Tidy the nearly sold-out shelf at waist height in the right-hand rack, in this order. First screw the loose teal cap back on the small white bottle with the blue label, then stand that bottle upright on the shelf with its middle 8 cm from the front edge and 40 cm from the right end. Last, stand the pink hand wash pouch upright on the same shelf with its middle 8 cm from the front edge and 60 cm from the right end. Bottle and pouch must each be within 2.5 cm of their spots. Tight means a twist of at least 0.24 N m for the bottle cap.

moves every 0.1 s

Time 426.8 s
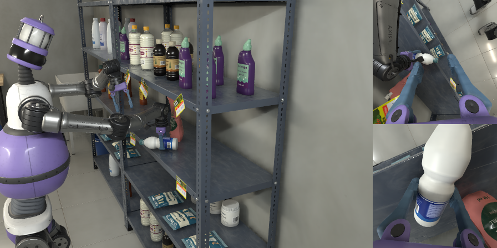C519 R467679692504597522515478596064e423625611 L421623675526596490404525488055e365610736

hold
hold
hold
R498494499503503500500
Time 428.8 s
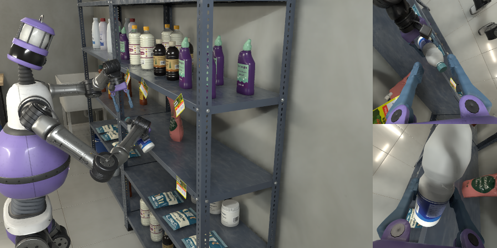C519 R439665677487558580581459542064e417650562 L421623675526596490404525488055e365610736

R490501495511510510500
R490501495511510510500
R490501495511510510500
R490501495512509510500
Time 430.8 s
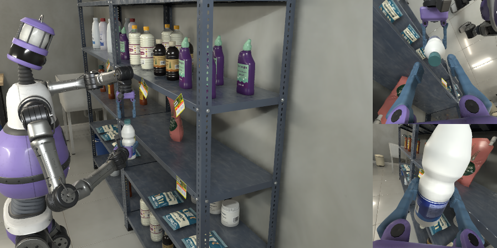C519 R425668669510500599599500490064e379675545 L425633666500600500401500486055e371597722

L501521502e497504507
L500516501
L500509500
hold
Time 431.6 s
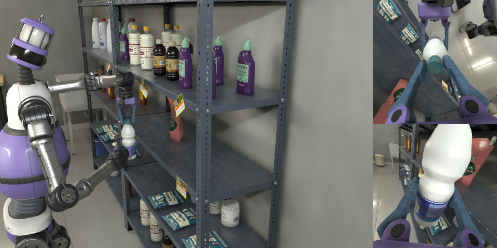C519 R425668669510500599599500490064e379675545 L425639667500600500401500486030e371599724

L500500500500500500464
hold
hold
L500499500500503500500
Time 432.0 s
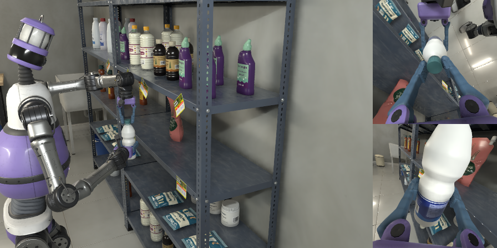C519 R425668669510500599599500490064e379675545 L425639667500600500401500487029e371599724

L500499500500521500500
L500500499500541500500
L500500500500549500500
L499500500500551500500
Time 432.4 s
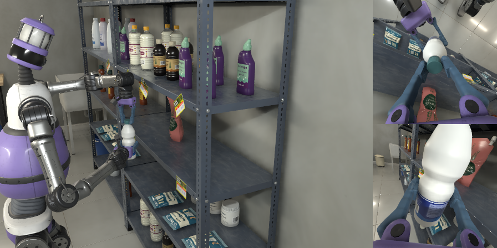C519 R424668669510500599599500490064e379675545 L425639667500600500411500546029e371599724

L499500500500551500500
L500500500500551500500
L500500500500551500500
L499500500500551500500
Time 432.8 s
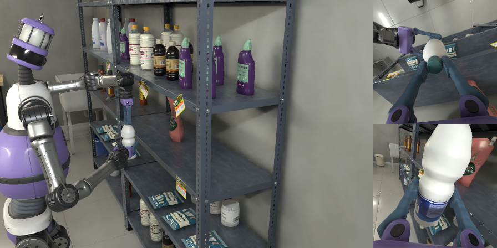C519 R424668669510500599599500490064e379675545 L425639667500600500470500595029e371599724

L499500500500550500500
L499499500501550500500
L500499500501551500500
L500500501501551500500
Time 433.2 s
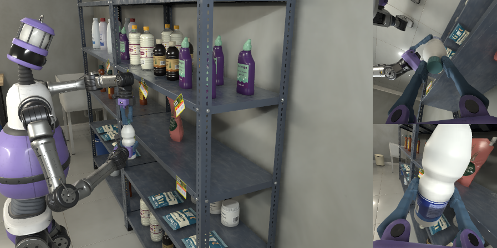C519 R424668669510500599599499490064e379675545 L425639666500600500546500589029e371599724

L500500501501551500500
L500500501501551500500
L500500501501551500500
L500500501501550500500
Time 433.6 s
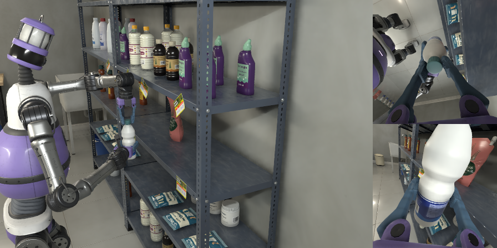C519 R425668669510500599599499490064e380675545 L425639666500600499595500530029e371599724

L500499502501550500500
L500499502501551499500
L500499501500551499500
L500500501500550500500
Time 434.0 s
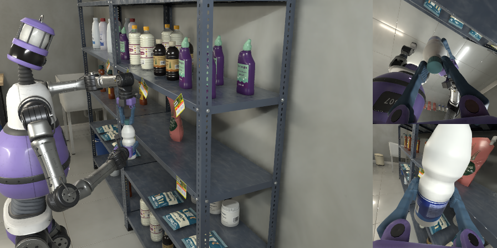C519 R425668669510500599599500490064e380674545 L424639666500600499589500454029e371599724

L501500501501550499500
L501499501501551499500
L500499501500551500500
L500499501500549500500
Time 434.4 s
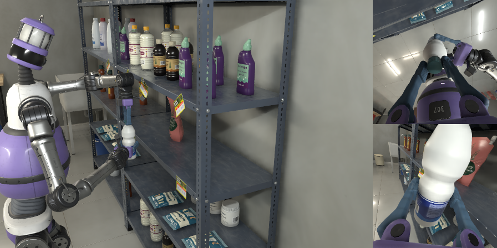C519 R425668669511500599599500489064e380674544 L424639667499600500531500405029e371599724

L500499501500544499500
L500499500500539499500
L500499500501536500500
L500499499501534500500
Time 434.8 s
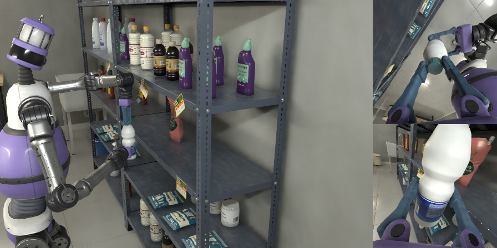C519 R425668669512500599599500488064e379674544 L425639667500600500476500403030e371599724

L500499500500522500500
L499500500500509500500
hold
hold
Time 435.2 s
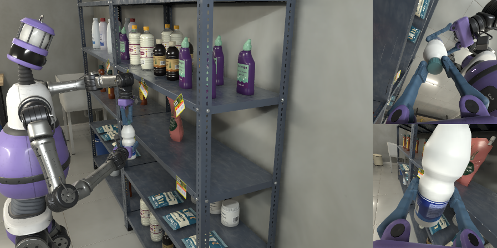C519 R425668669512500599599499488064e379675544 L425639667500600500465500406029e371599724

L500499500
hold
L500499500500502500531
hold
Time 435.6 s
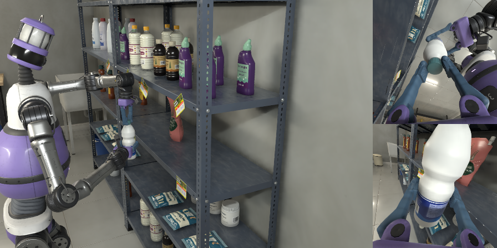C519 R425668669511500599599500489064e379675544 L425639667500600500464500407031e371599724

hold
L499500500
hold
hold
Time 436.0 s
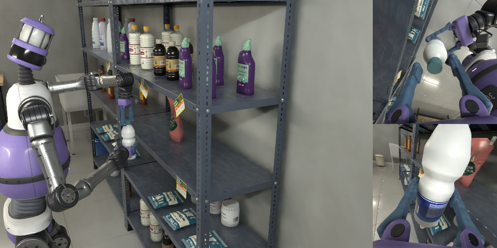C519 R425668669510500600600500490064e379675545 L425639667500600500463500407060e371599724

L500492500
L500478500
L498471501499500496500e496477504
L496473504498500489500
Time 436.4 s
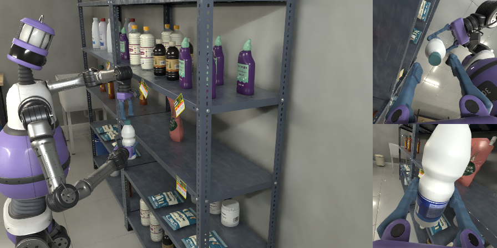C519 R425668669510500600600500490064e379675545 L424630667505600499463501407060e370593725

R507496500500501500500 L494480506497500485500
R520492498500504500500 L493488507496500483500
R534488496500506500500 L493492507495500483500
R544486495501508500500 L493493506495500483500
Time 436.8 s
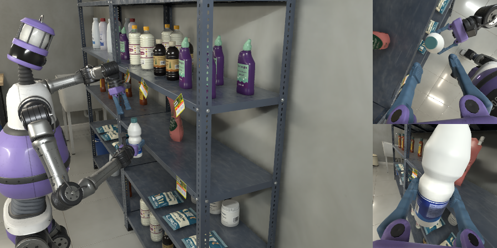C519 R436664668517500599599500483064e383673545 L421624670531595493464505407060e363591738

R549484494501510500500 L493493506496500483500
R550485492500510500500 L493493506496500484500
R551489491500511499500 L494494505497500486500
R552493490501512499500 L496495504498500489500
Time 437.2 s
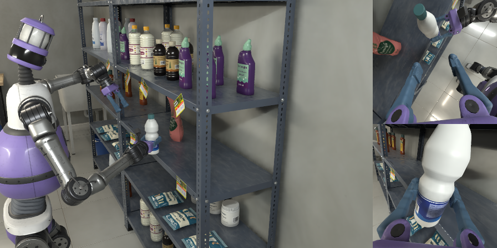C519 R458659665532499595595499468064e392670548 L418622672552584489466509407060e356593748

R551497489501512500500 L497497503498500493500
R551501487500513500500
R548504487500513500500
R541505489500511500500 L500500499
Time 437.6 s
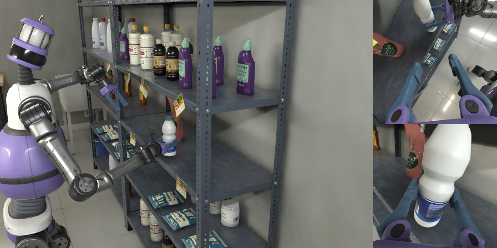C519 R480660660549498587587500451064e397668554 L418621673556582487466509406060e354594751

R530507493500508500500
R518510497500505500500
R510513499
R506514501500501499500
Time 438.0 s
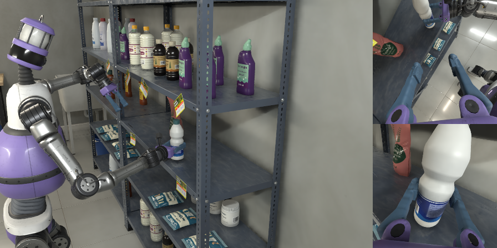C519 R488665658554498584584500446064e397671560 L418621673556582487466509406060e354594751

R503510502
R500504501
hold
hold
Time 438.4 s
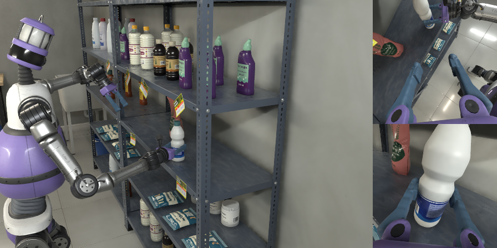C519 R489666659555498584584499445064e396672563 L418621673556582487466509406060e354594751

R500499500500500500500
hold
hold
hold
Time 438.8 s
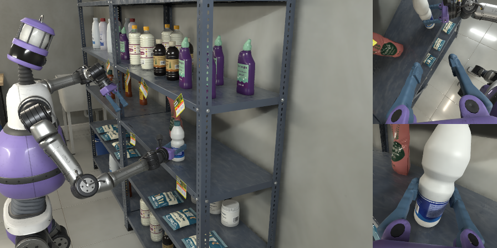C519 R489666659555498584584500445064e396672563 L418621673556582487466509406060e354594751

hold
hold
hold
hold
